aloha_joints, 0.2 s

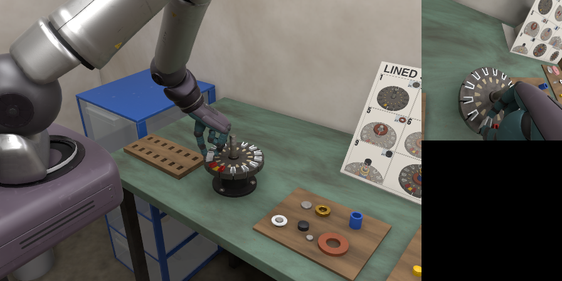R joints 30 56 48 120 76 -56 -49, 468 25 107, -13 9 -99, 75 -65 -16, 4, tips 15 34 124, 15 61 125, 7 45 62, -10 42 56, -22 42 51. Torso joints 826. Base. Camera -128 -538 592, 64 60 -48, 66 -75 -6
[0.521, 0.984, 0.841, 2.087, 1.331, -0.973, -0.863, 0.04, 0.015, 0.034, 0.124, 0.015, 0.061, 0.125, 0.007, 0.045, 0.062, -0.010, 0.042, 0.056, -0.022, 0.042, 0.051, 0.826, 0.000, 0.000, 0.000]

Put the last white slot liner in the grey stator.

[0.424, 1.006, 0.792, 2.138, 1.181, -1.093, -0.657, 0.00, 0.017, 0.048, 0.120, 0.017, 0.047, 0.120, 0.007, 0.045, 0.062, -0.011, 0.042, 0.056, -0.021, 0.042, 0.051, 0.826, 0.000, 0.000, 0.000]
